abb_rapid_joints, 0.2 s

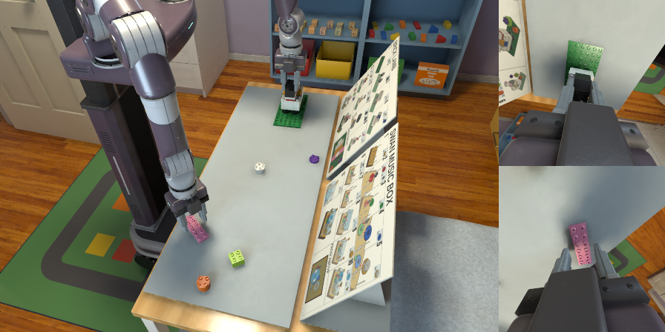R joints 43 51 47 79 3 3 -7, 303 -410 48, 0 0 -100, -62 -78 0, 46. L joints -9 57 10 100 0 14 -79, 448 128 139, 0 0 -100, -100 -5 0, 31. Torso joints 830. Base. Camera 674 -967 873, -24 67 -70, 96 28 -6
T_ROB_R: MoveAbsJ [42.5,51.4,46.7,78.8,3.5,2.8,-7.4], vmax, fine, tool0;
T_ROB_R: g_MoveTo 45.7;
T_ROB_L: MoveAbsJ [-8.8,56.8,9.6,99.5,0.1,14.2,-78.5], vmax, fine, tool0;
T_ROB_L: g_MoveTo 30.6;
Set_torso [830.1];
Set_base [0.0,0.0,0.0];

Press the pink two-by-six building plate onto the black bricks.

T_ROB_R: MoveAbsJ [42.5,54.4,46.4,76.5,3.4,2.3,-7.2], vmax, fine, tool0;
T_ROB_L: MoveAbsJ [-8.9,56.7,9.5,99.6,-0.3,14.3,-78.1], vmax, fine, tool0;
T_ROB_L: g_MoveTo 0.0;
Set_base [0.0,0.1,0.0];
